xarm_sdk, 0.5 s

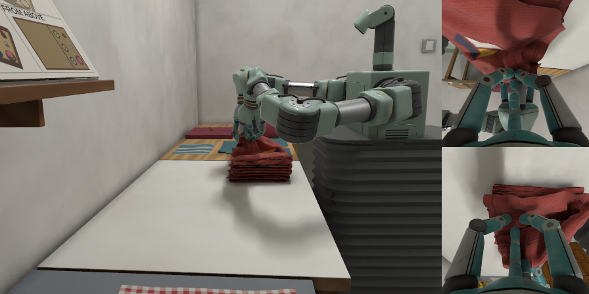R 476 -55 104, -1 9 -100, -87 49 5, 17, tips 0 -17 147, 15 9 147, -14 7 146. L 462 6 151, 3 -61 -79, 81 48 -33, 2, tips 0 7 148, 9 -6 148, -7 -7 148. Base. Camera 494 1299 368, 5 -98 -20, -100 -5 -2
right.set_servo_cartesian([476.1, -54.7, 104.4, 176.9, 4.5, -119.7])
right.set_gripper_position(103)
right.move_thumb(0.0, -17.1, 146.7)
right.move_index(14.8, 8.5, 146.6)
right.move_middle(-13.7, 7.3, 145.7)
left.set_servo_cartesian([461.7, 6.1, 150.6, -157.1, 30.8, 132.6])
left.set_gripper_position(13)
left.move_thumb(0.0, 7.2, 147.8)
left.move_index(9.1, -5.6, 147.7)
left.move_middle(-6.8, -6.7, 148.0)
base.move(0.0, 0.0, 0.0)

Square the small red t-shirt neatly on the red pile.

right.set_servo_cartesian([467.6, -67.0, 106.4, 179.8, 2.0, -117.6])
right.set_gripper_position(170)
right.move_thumb(0.0, -17.0, 147.0)
right.move_index(14.6, 8.3, 147.0)
right.move_middle(-24.9, 20.6, 148.6)
left.set_servo_cartesian([464.8, -2.1, 153.0, -156.7, 31.0, 133.0])
left.set_gripper_position(177)
left.move_thumb(0.0, -18.7, 131.3)
left.move_index(-21.0, 12.1, 123.4)
left.move_middle(22.2, 12.6, 122.4)
base.move(0.1, 0.0, 0.0)
